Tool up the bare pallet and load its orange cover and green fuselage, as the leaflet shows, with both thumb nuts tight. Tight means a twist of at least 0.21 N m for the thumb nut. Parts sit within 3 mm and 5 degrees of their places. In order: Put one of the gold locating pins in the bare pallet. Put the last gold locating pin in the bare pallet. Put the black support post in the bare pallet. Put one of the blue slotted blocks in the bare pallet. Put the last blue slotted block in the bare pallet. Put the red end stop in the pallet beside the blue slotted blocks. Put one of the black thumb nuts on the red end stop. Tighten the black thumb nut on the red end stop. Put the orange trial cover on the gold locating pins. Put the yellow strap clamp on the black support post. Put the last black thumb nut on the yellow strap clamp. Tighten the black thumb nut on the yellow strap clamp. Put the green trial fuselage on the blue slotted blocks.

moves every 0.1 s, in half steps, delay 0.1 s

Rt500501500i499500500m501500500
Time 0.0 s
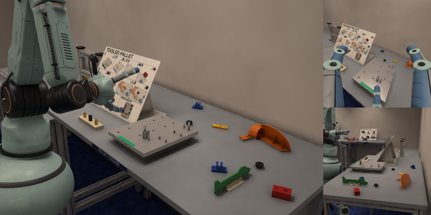C522 R463583498539518591585532458142t500418647i571541647m429541647e415500483

R503498503492500502500t500512500i490494500m510494500
R507498511480498503500
R513500525459496503500t500510499i491495499m509495499
R520502542435492505500t500507499i491495499m509495499
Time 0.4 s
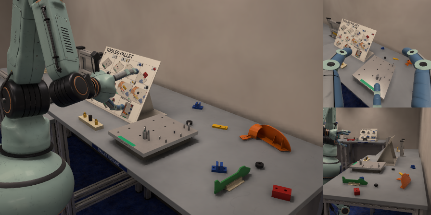C522 R465584500536533587585526454123t500430647i560535647m440535647e408498492

R520504559423486506500t500506500i490495500m510495500
R519510570419480505500t500505500i490494500m510494500
R513514573420476503500t500506500i489494500m511494500
R501518574428472501500t500507500i490494500m510494500
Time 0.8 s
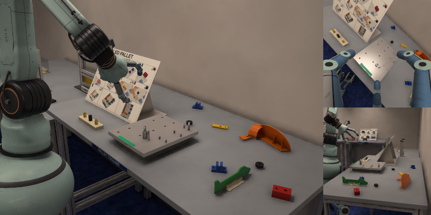C522 R469588515521582553592501461096t500439646i546527647m454527647e383499507

R492522577434466499500t500508500i490494500m510494500
R477526583440460500500t500509500i490494500m510494500
R463534593443452503500t500509500i490494500m510494500
R449540596454446504500t500509500i490494500m510494500
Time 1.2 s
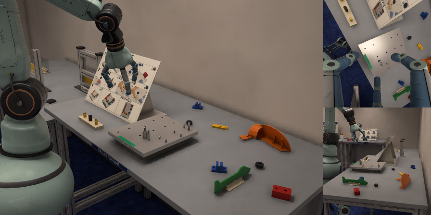C522 R462595533509598517600492495071t500450647i535520647m465520647e381498496

R439544595466442503500t500511500i490494500m510494500
R427546590478438504500t500512500i489494500m511494500
R419550584488436503500t500512500i494497500m506497500
R416554574496436501500t500512500i495497500m505497500
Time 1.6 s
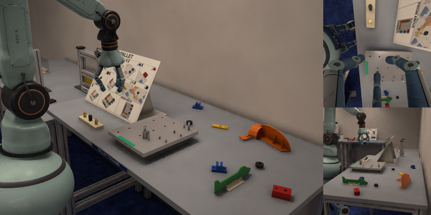C522 R449603550504600504593494536047t500463647i525514647m475514647e392497496

R410558568504432499500t500512500i497498500m503498500
R411560561507430496500t500505498i491495497m509495497
R414562558507428496500t500504500i499499500m501499500
R418566564505426497500t500506498i492495497m508495497
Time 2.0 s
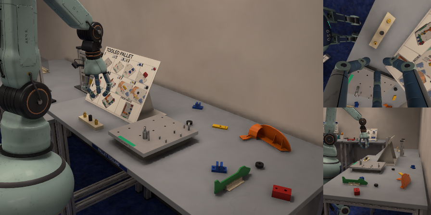C522 R430616564506599509563490577031t500473646i519511645m481511645e397498500

R426570570499428498500t500514495i485491492m515491492
R438568570492434500500t500500501i503502501m497502501
R455562564486446504500
R471550547487462506500
